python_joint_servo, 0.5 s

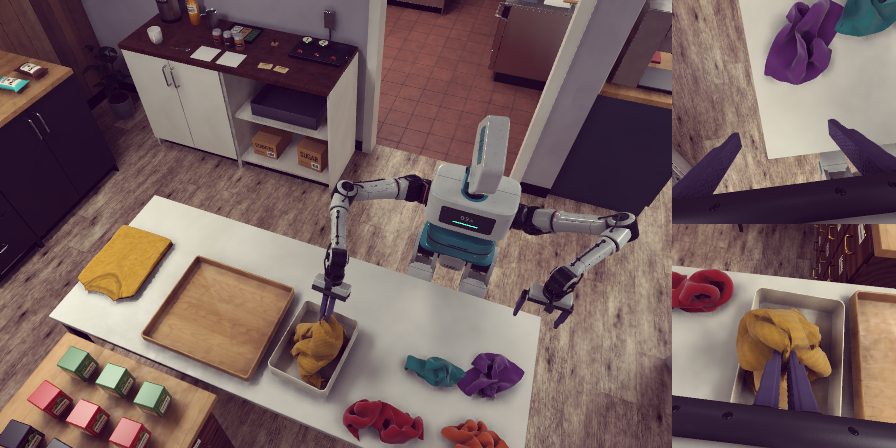R joints 115 48 -115 72 96 -64 27, 662 -380 213, 47 -3 -88, -6 -100 0, 9. L joints -24 127 33 110 123 -82 36, 396 322 235, 0 0 -100, 0 -100 0, 128. Torso joints 329. Base. Camera 1392 -43 1721, -59 -23 -77, -36 93 -1
right.servo_j([2.008, 0.837, -2.014, 1.258, 1.669, -1.116, 0.469])
right.gripper.move(0.009)
left.servo_j([-0.418, 2.213, 0.570, 1.922, 2.139, -1.432, 0.626])
left.gripper.move(0.128)
torso.move(0.329)
base.move(0.000, 0.000, 0.000)

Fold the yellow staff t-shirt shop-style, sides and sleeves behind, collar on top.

right.servo_j([2.163, 0.897, -1.964, 1.353, 1.626, -1.158, 0.487])
right.gripper.move(0.005)
left.servo_j([-0.421, 2.211, 0.568, 1.927, 2.134, -1.426, 0.628])
torso.move(0.332)
